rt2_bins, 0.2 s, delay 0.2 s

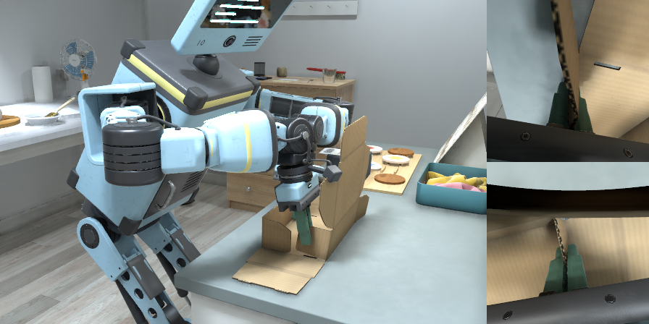R 504 -244 45, 21 0 -98, -2 -100 0, 2. L 409 -67 18, 0 -34 -94, 100 -2 0, 3. Base. Camera 780 -1100 447, -42 87 -27, 90 44 1

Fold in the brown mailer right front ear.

0 126 128 126 128 118 129 246 128 128 128 128 128 128 254 128 128 128
